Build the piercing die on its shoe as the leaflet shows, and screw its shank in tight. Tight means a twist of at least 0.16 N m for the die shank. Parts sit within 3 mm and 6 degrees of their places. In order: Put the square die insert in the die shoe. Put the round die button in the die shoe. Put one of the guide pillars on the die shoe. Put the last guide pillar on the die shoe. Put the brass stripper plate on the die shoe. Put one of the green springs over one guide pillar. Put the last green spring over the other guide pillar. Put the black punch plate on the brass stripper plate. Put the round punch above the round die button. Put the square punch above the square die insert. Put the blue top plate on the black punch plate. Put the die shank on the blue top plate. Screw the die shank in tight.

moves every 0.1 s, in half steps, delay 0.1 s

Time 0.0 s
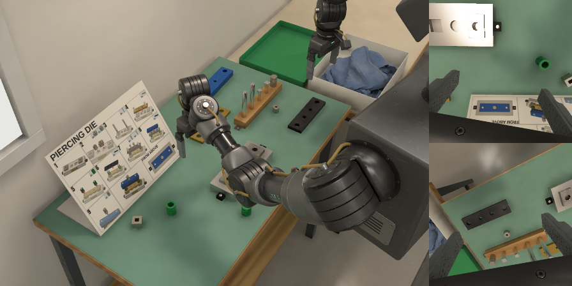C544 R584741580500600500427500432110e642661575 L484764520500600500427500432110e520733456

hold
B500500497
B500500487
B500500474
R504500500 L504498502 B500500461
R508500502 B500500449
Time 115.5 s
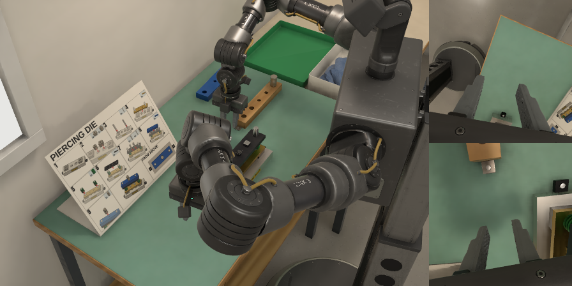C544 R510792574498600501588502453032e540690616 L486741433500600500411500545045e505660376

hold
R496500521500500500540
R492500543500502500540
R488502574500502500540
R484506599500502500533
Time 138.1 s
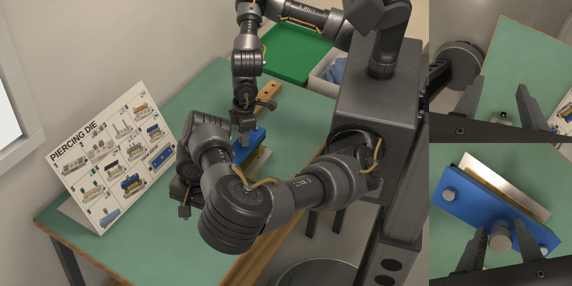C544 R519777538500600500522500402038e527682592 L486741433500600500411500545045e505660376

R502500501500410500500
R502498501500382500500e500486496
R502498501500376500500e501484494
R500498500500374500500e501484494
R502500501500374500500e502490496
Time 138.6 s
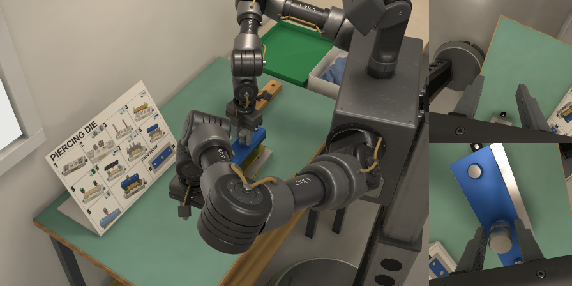C544 R520776538500600500584500446038e527680592 L486741433500600500411500545045e505660376

R499498502499374502500e503488499
R500498500499376502500e501488498
R500498500500374500500e502488496
R500498500500376500500e501490494
R500500500500376500500e502490496
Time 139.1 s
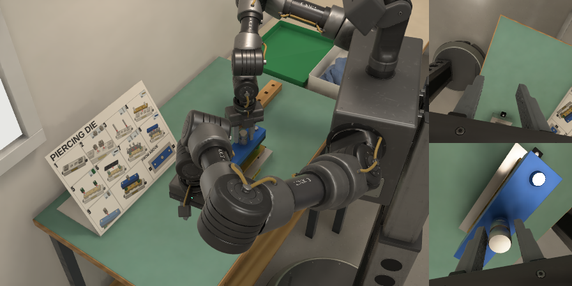C544 R520776538500600500589500545038e527677591 L486741433500600500411500545045e505660376

R500498500500374500500e502488496
R500500500500374500500e501488494
R500498500500374500500e501488494
R500500500500374500500e501488494
R502500501500374500500e501490494
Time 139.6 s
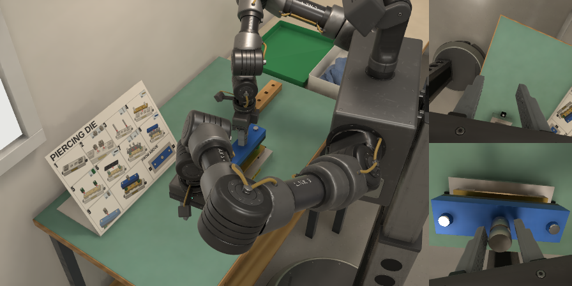C544 R519776538500600500508500600038e528674589 L486741433500600500411500545045e505660376

R502500501500374500500e501488494
R500498500500374500500e501486494
R500500500500374500500e501488494
R500498500498374499500e501488494
R502498501498374499500e501488494
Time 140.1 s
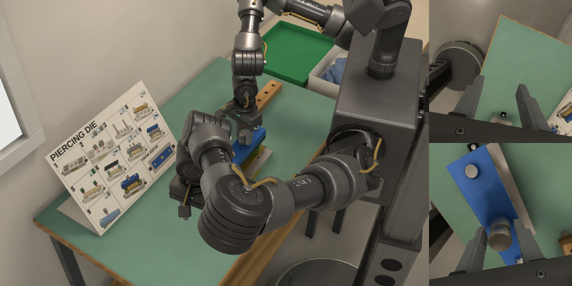C544 R519776538501600500419500558038e528672588 L486741433500600500411500545045e505660376

R500498500500374500500e501486494
R500500500500374500500e502488492
R500500500500382500500e502488492
R502500501500420500500
hold
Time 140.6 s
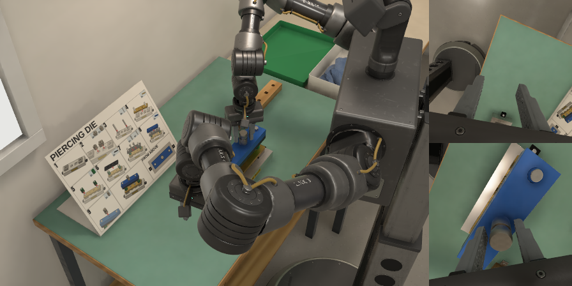C544 R519776538501600501407501463038e528669586 L486741433500600500411500545045e505660376

R500500500500492500500
hold
hold
hold
R500500500500502500478
hold
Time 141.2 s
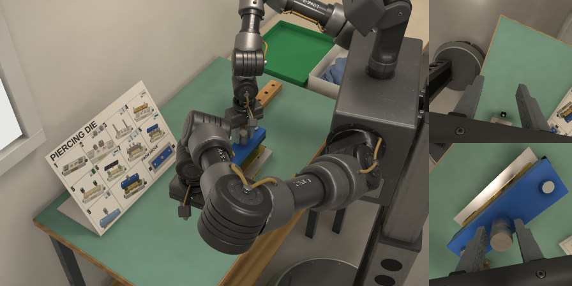C544 R519776538500600501410501456038e528669586 L486741433500600500411500545045e505660376

hold
hold
hold
hold
R502500501500524500500
R502500501500568500500
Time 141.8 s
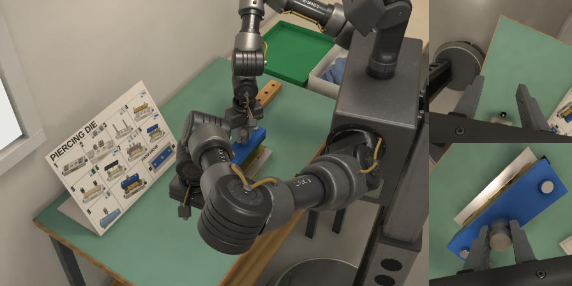C544 R519776538500600501410501457027e528669586 L486741433500600500411500545045e505660376

R502500501500606500500
R502500501500622500500e500510509
R502500501500624500500e499508506
R502500501500626500500e499508506
R503500499500624500500e498510508
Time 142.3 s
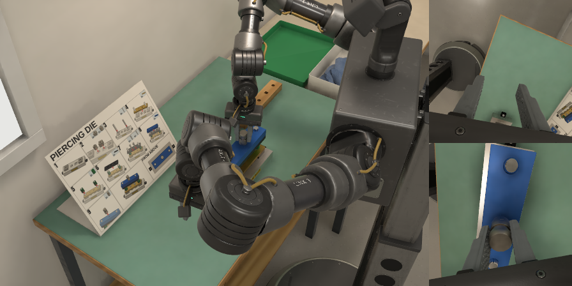C544 R519776538501600500409501541027e528671588 L486741433500600500411500545045e505660376

R503498499500624500500e499512506
R503498499500626500500e501512507
R503500499500626500500e501512507
R501500498500626500500e499510506
R501500498500624500500
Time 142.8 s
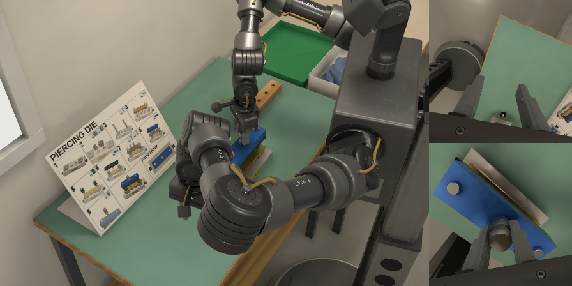C544 R519776538500600499487501599027e528674590 L486741433500600500411500545045e505660376

R501500498500626500500
R501500498500626500500
R501500498500626500500e499508502
R501500498500624500500
R501500498500624500500
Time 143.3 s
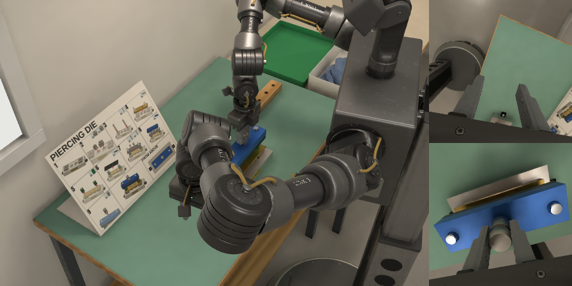C544 R519776538500600499578501562027e527677591 L486741433500600500411500545045e505660376

R500500500500624500500
R500500500500626500500e499508502
R500500500500626500500e497506501
R500500500500626500500e497508501
R500500500500624500500e499510502
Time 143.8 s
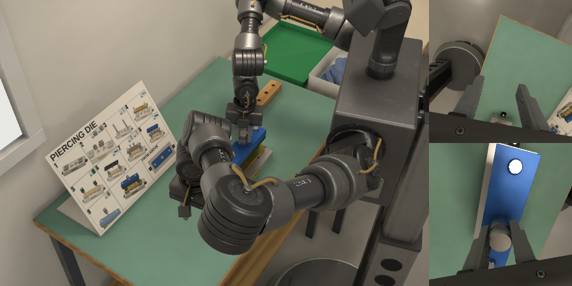C544 R520776538499600500594501465027e527679591 L486741433500600500411500545045e505660376

R500500500500624500500e499510502
R500500500500624500500e500510504
R500500500500602500500
R500500500500558500500
hold
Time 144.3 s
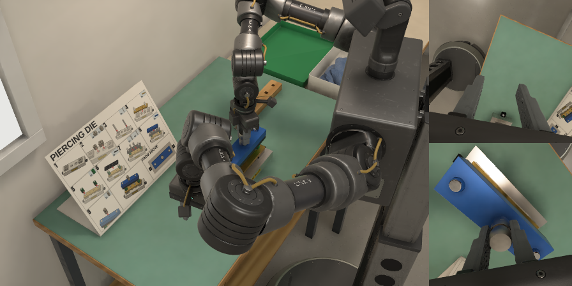C544 R520776538500600501528501404027e527682592 L486741433500600500411500545045e505660376

hold
hold
R500500500500500500515
R500500500500500500511
hold
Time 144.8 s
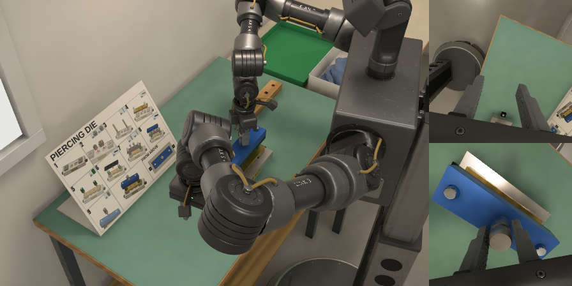C544 R519776538500600501524501403042e527682592 L486741433500600500411500545045e505660376

hold
R502498501500474500500
R502498501500432500500
R501500503500394500500
R499500502500378500500e502488496
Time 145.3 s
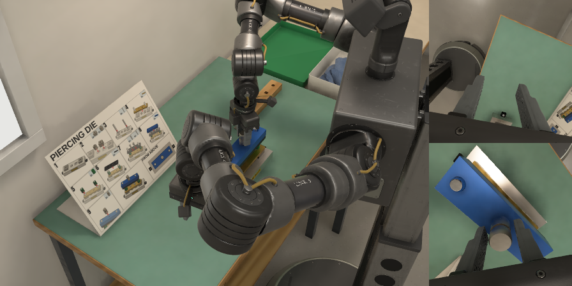C544 R520776538499600500557501418038e527681592 L486741433500600500411500545045e505660376

R500500500500374500500e500484496
R500500500500374500500e501484494
R500500500500374500500
R500500500500374500500
R500498500500376500500
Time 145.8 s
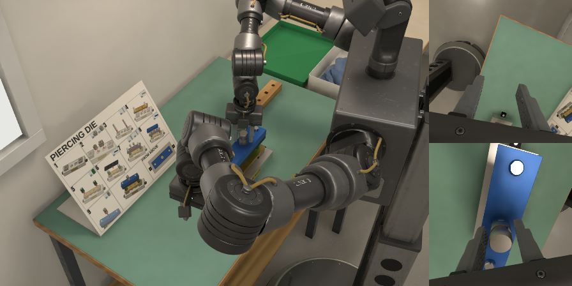C544 R519776538500600500600500507038e527678591 L486741433500600500411500545045e505660376

R500500500500376500500e501488494
R500500500500374500500e501486494
R500500500500374500500e501486494
R500500500500374500500e502488496
R502500501500376500500e500488496
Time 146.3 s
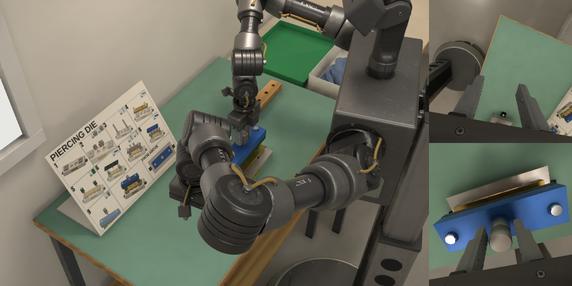C544 R519776538500600500546500589038e527676590 L486741433500600500411500545045e505660376

R502500501500374500500e501488494
R502498501500374500500e501488494
R500500500500374500500e503490495
R500498500500374500500e501488494
R500500500500374500500e501488494
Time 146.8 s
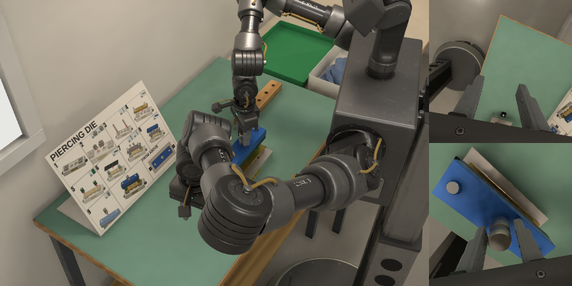C544 R519776538501600500447500585038e528673588 L486741433500600500411500545045e505660376

R500500500500374500500e501488494
R500502500498376499500e501488494
R500500500500376500500
R500498500500376500500
R502500501500374500500
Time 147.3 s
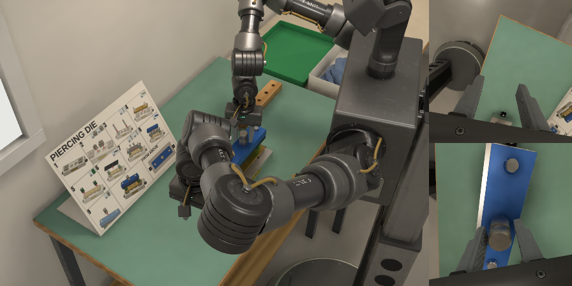C544 R519776538500600500400500499038e528670586 L486741433500600500411500545045e505660376

R502498501500398500500
R502500501500444500500
R500500500500482500500
hold
hold
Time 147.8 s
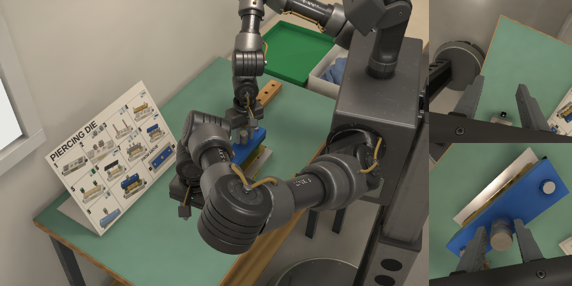C544 R520776538500600501411500455038e528670586 L486741433500600500411500545045e505660376

R500498500500500500478
hold
hold
hold
R502500501500508500500
R502500501500546500500e501500503
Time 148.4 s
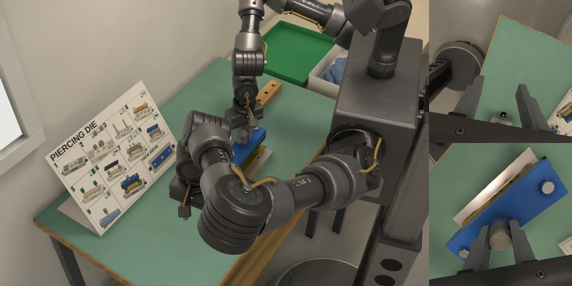C544 R519776538500600501411500455026e528669586 L486741433500600500411500545045e505660376

R502502501500588500500e500504504
R502502501500618500500e499508506
R503502499500624500500e498512508
R503500499500624500500e499514511
R502500501500626500500e499514511
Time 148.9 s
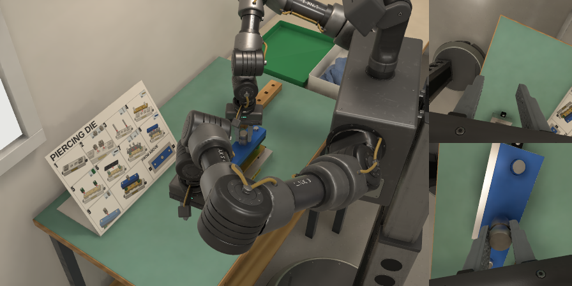C544 R519776538501600500405500530026e528671587 L486741433500600500411500545045e505660376

R502502501500626500500e500512509
R501502498500624500500e498512508
R500502500500626500500e498512508
R500502500500624500500e498512508
R500502500500624500500e499512506
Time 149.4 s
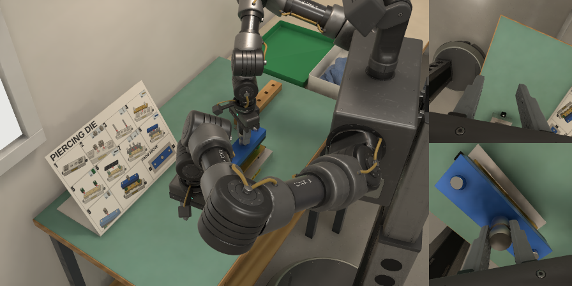C544 R520776538501600500477501597026e527674589 L486741433500600500411500545045e505660376

R500502500500626500500e499512506
R500502500500626500500
R500502500500626500500
R500502500500626500500
R499502502500626500500e499510502
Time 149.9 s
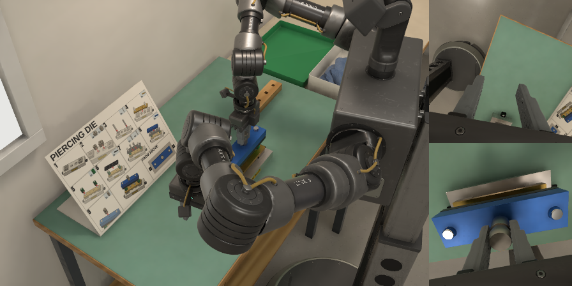C544 R520776538500600499571500571026e527677591 L486741433500600500411500545045e505660376

R499502502500626500500
R499502502500626500500
R499502502500626500500
R501500503500626500500e498508499
R501500503500624500500e500506500
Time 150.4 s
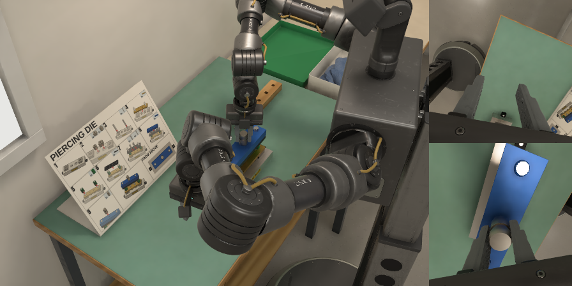C544 R520776538499600500597500475026e527680592 L486741433500600500411500545045e505660376

R501502503500624500500e500508500
R502502501500626500500e499512502
R502502501500620500500
R502502501500580500500
hold
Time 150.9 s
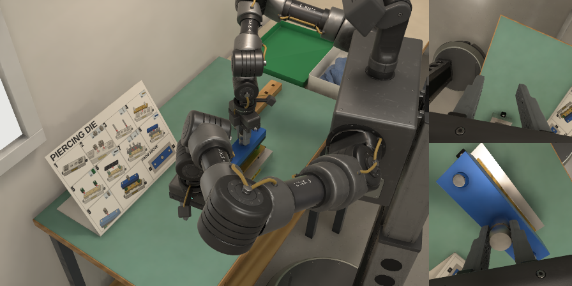C544 R519776538499600500532501405026e527682592 L486741433500600500411500545045e505660376

R502502501500508500500
hold
hold
hold
R502502501500498500514
R502502501500498500512
